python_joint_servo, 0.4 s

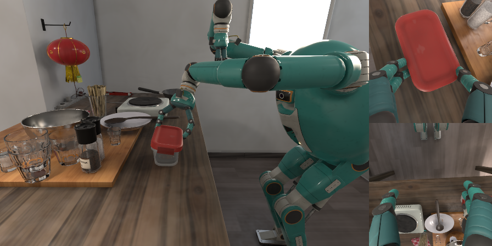R joints 123 42 -51 98 105 -115 -2, 438 -24 260, 0 0 -100, 0 100 0, 126, tips 0 -75 146, 12 74 147, -12 74 147. L joints 110 49 -77 90 -121 103 42, 627 200 75, 34 47 -81, 91 -40 15, 90, tips 0 57 146, 12 -54 147, -12 -46 147. Torso joints 369. Camera 593 879 345, -1 -94 -34, -100 1 1
right.servo_j([2.153, 0.737, -0.893, 1.703, 1.832, -2.000, -0.030])
right.gripper.move(0.126)
right.move_thumb(0.000, -0.075, 0.146)
right.move_index(0.012, 0.074, 0.147)
right.move_middle(-0.012, 0.074, 0.147)
left.servo_j([1.914, 0.862, -1.342, 1.573, -2.112, 1.793, 0.726])
left.gripper.move(0.090)
left.move_thumb(0.000, 0.057, 0.146)
left.move_index(0.012, -0.054, 0.147)
left.move_middle(-0.012, -0.046, 0.147)
torso.move(0.369)

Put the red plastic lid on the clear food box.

left.servo_j([1.921, 0.838, -1.347, 1.511, -2.105, 1.787, 0.682])
left.gripper.move(0.075)
left.move_thumb(0.000, 0.025, 0.144)
left.move_index(0.012, -0.030, 0.146)
left.move_middle(-0.012, -0.019, 0.143)
